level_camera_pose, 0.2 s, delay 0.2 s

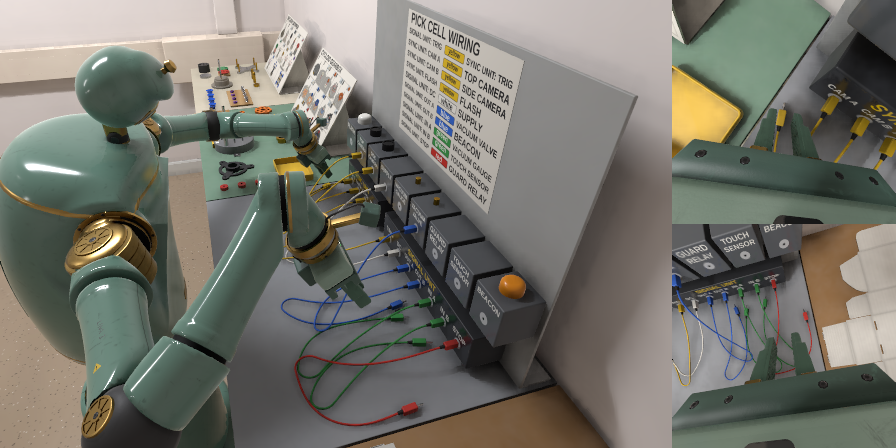R 34 485 496, 48 87 14, 29 0 -96, 22. L -35 682 1222, 39 87 31, 63 0 -78, 22. Camera 742, 0 58 81, 100 0 0
R508621374548587514529500404022 L491670555539587531563500422022

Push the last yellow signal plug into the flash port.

L492674556538587532564500423028
